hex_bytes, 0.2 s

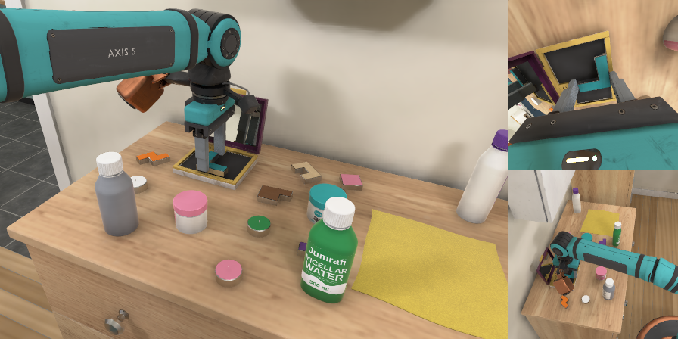R -66 365 616, 0 100 0, -37 0 -93, 59. Camera 404, 3 54 84, 100 -5 0

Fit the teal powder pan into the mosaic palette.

7F780783280080080084A
